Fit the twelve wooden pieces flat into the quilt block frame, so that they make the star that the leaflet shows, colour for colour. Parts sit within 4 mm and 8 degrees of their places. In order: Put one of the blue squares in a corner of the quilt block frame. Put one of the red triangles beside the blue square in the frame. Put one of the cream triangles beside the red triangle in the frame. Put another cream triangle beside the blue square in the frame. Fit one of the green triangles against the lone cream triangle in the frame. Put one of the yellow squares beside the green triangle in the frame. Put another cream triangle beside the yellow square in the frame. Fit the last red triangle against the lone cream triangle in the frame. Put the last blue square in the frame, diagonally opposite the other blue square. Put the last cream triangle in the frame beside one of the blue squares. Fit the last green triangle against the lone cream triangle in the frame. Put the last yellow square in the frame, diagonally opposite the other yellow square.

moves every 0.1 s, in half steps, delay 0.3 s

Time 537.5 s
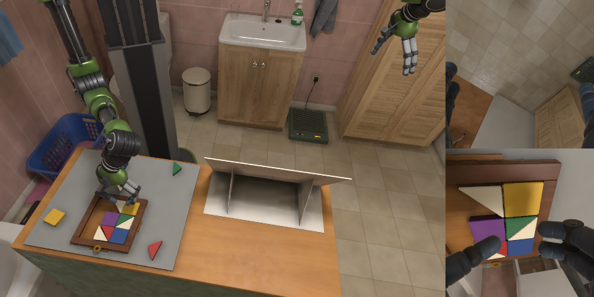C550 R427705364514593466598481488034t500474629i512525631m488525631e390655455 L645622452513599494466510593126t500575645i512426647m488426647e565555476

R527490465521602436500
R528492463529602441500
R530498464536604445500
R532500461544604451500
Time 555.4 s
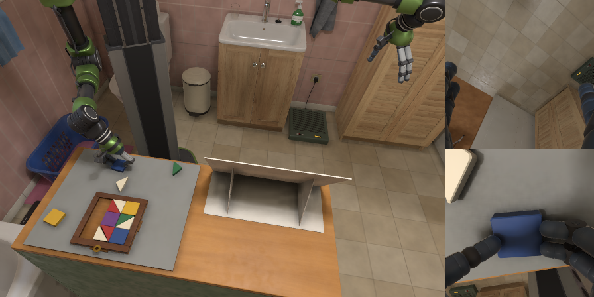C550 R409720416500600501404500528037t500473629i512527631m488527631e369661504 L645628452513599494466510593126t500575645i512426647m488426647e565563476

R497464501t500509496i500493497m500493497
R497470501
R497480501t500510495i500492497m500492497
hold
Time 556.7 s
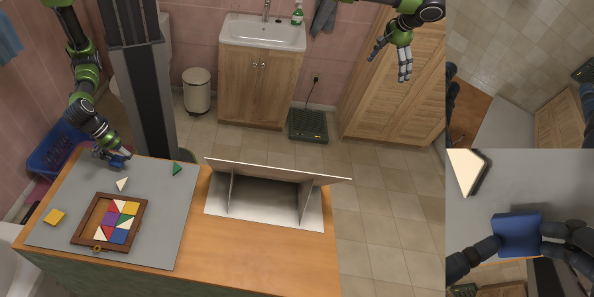C550 R408712415500600501404500527037t500473629i512527631m488527631e370661503 L645628453513599494466510593126t500575645i512426647m488426647e565563476

R483496357500488500500
R480500357500488500500
R481506376500490500500
R484510399498492499500
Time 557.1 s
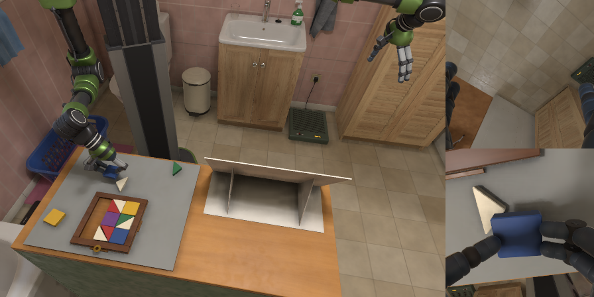C550 R407710398500600501403500523037t500473629i512527631m488527631e375665486 L645628452513599494466510593126t500575645i512426647m488426647e565563476

R489516431
R493516459498496499500
R497512482
hold
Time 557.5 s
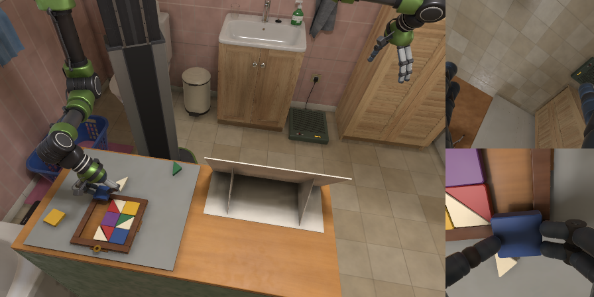C550 R404711377500600501401500517037t500473629i512527631m488527631e378665465 L645628452513599494466510593126t500575645i512426647m488426647e565562476

hold
hold
R499500502498502499500
R501500503
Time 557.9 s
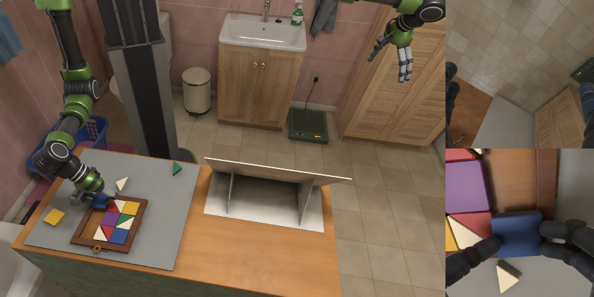C550 R404714372500600501401500515037t500473629i512527631m488527631e378664460 L645628452513599494466510593126t500575645i512426647m488426647e565562476

R502502504
R501504503
R498510503
R496514502
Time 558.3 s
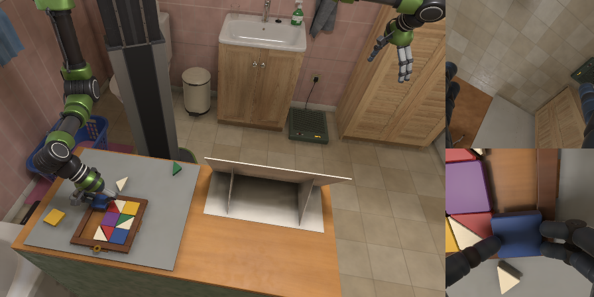C550 R404714372501600500401500516037t500473629i512527631m488527631e378664461 L645628452513599494466510593126t500575645i512426647m488426647e565562476

R497514501
R497510501
R499506502
hold
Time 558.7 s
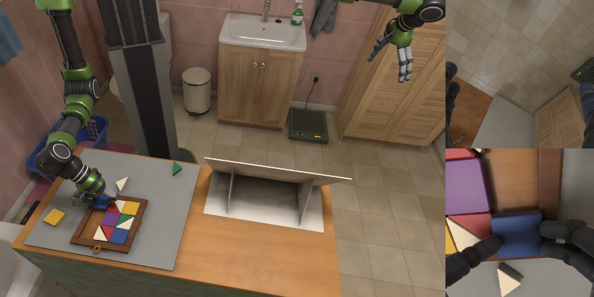C550 R404715372501600500401501516037t500473629i512527631m488527631e378664461 L645628452513599494466510593126t500575645i512426647m488426647e565562476

hold
hold
R497500501
hold
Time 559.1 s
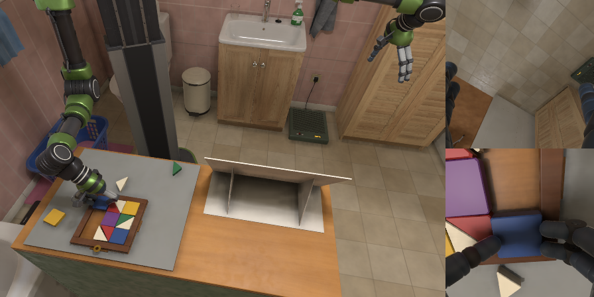C550 R405716372501600500401501516037t500473629i512527631m488527631e378664461 L645628452513599494466510593126t500575645i512426647m488426647e565562476

Rt500508497i500494498m500494498
Rt500500499i500499500m500499500
Rt500498500i500502500m500502500
Rt500497500i500503500m500503500
Rt500496500i500504500m500504500
Rt500497501
Rt500498501
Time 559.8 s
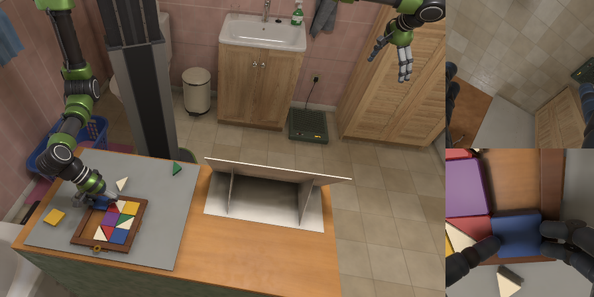C550 R405717372501600500401501516038t500472628i512528631m488528631e378664461 L645628452513599494466510593126t500575645i512426647m488426647e565562476

hold
R496492502t500499500
R496482502
R502470517
R515460543500502500500
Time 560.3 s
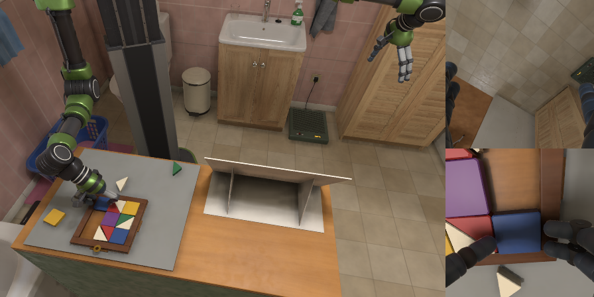C550 R405717372501600500401501516045t500469629i512531631m488531631e378664461 L645628452513599494466510593126t500575645i512426647m488426647e565562476

R527464573500504500500
R537474597501506503500
R537488604
R533502595501504503500
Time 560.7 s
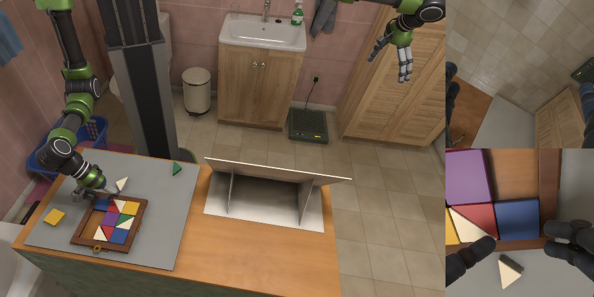C550 R406712375501600500401501517046t500468629i512531631m488531631e378664463 L645628452513599494466510593126t500575645i512426647m488426647e565562476

R523512573
R514520547500502500500
R506518526
R502512513
